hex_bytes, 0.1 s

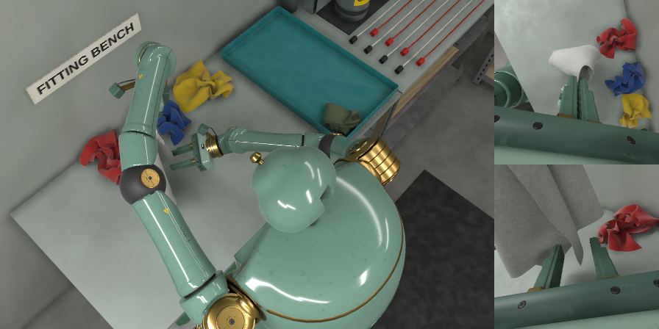R -217 1384 800, -94 31 -17, -18 0 98, 37. L -251 1087 751, -26 96 -7, -25 0 97, 2. Base. Camera 2330, 1 87 49, 100 -1 0

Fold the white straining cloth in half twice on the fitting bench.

7FC8077FF800800800A97800800800800800800FFF800800800
